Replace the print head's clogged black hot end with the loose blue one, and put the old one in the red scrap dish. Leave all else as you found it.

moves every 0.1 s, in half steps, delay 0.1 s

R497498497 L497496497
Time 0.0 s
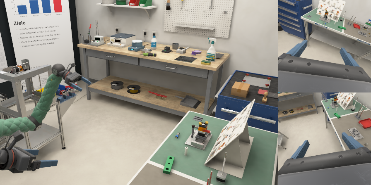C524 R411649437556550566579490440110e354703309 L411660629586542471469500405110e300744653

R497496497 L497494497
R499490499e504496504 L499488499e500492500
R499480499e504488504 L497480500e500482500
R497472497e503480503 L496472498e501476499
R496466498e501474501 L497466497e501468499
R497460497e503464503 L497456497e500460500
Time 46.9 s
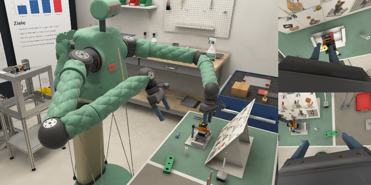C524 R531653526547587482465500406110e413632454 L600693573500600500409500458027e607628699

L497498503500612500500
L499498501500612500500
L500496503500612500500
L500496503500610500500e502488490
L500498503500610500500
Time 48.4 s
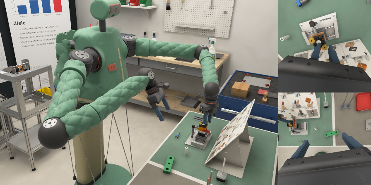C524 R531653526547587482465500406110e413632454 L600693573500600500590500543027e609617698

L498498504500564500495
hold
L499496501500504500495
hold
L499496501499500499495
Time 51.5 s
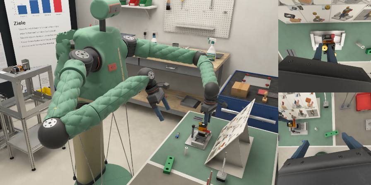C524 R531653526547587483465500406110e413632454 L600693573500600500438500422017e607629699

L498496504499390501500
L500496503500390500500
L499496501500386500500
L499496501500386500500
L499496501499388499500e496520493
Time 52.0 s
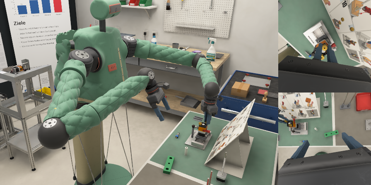C524 R531653526547587483465500406110e413632454 L600693573500600500536500407017e606633699

L500496503497390500500
L500496503499398501510
L500496503500438500500
L499496501500478500500
hold
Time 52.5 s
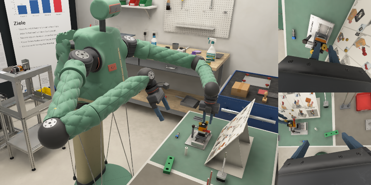C524 R531653526547587482465500406110e413632454 L600693573500600500592500460027e605638699

L498500504500508500500
L498498504500546500500
L500498503500586500500e505484493
L500496503500608500500
L500496503499610499500
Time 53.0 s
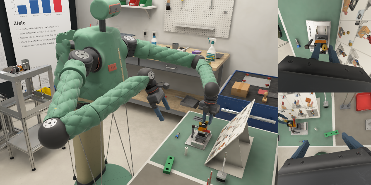C524 R531653526547587482465500406110e413632454 L600693573500600500567500426027e606636699

L498498504500610500500
L500496503500610500500e503484489
L499496501500612500500
L499496501500612500500
L500498503500612500500
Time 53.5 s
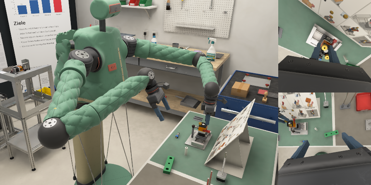C524 R531653526547587482465500406110e413632454 L599693573500600500469500405027e607631699

L500496503499610499500e503484492
L498498504499612499500
L497498503500610500500
L500496503500612500500
L500496503500610500500
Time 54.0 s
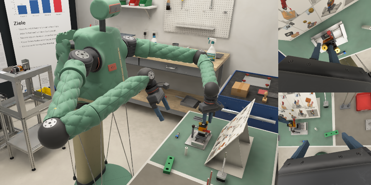C524 R531653526547587482465500406110e413632454 L599693573500600500402500478027e608627699

L500498503500610500500e502488487
L499498501500612500500
L499496501500610500500
L498498504500612500500
L500496503500612500500e502490490
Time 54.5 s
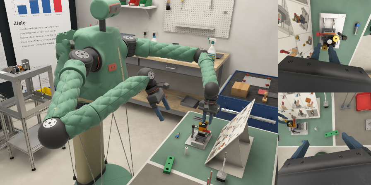C524 R531653526547587483465500406110e413632454 L599693573500600500432500573027e608623698

L500496503500612500500
L499496501500612500500
L498498504500612500500
L498498504500612500500e502488490
L500498503500610500500
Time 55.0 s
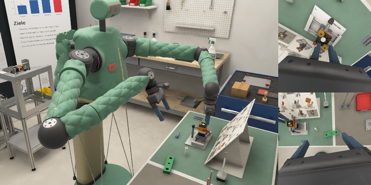C524 R531653526547587483465500406110e413632454 L599693573500600500529500596027e608620698

L499496501499612499500
L499496501499612499495
L500496503501610499500
L500498503501602499500
L498498504500562500495
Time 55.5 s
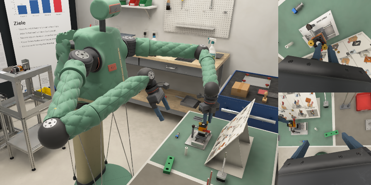C524 R531653526547587482465500406110e413632454 L600693573500600500597500524022e609617698

L498498504500522500500
L498498504500504500495e501498489
hold
L500498503500500500495
L500498503500500500504
